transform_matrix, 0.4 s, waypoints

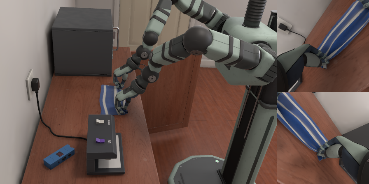R 555 -115 814, 1 0 -100, 100 -1 1, 0, tips 13 35 106, 17 46 106, 2 41 106, -11 38 102. L 553 75 813, 0 0 -100, -100 2 0, 0, tips 13 -34 105, 18 -45 106, 3 -44 105, -10 -38 102. Camera 657 1103 1512, -13 -85 -51, -99 11 8
right matrix: 0.008 1.000 0.013 0.555 1.000 -0.008 -0.002 -0.115 -0.002 0.013 -1.000 0.814; gripper: 0.000; thumb: 0.013 0.035 0.106; index: 0.017 0.046 0.106; middle: 0.002 0.041 0.106; ring: -0.011 0.038 0.102
left matrix: -0.021 -1.000 0.001 0.553 -1.000 0.021 -0.002 0.075 0.002 -0.001 -1.000 0.813; gripper: 0.000; thumb: 0.013 -0.034 0.105; index: 0.018 -0.045 0.106; middle: 0.003 -0.044 0.105; ring: -0.010 -0.038 0.102

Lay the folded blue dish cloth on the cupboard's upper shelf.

right matrix: 0.018 1.000 -0.008 0.562 1.000 -0.018 -0.004 -0.119 -0.004 -0.008 -1.000 0.900; thumb: 0.014 0.053 0.099; index: 0.017 0.037 0.102; middle: 0.004 0.036 0.103; ring: -0.011 0.039 0.102
left matrix: -0.015 -1.000 -0.014 0.562 -1.000 0.015 0.008 0.070 -0.007 0.015 -1.000 0.896; thumb: 0.014 -0.051 0.099; index: 0.017 -0.035 0.103; middle: 0.004 -0.041 0.104
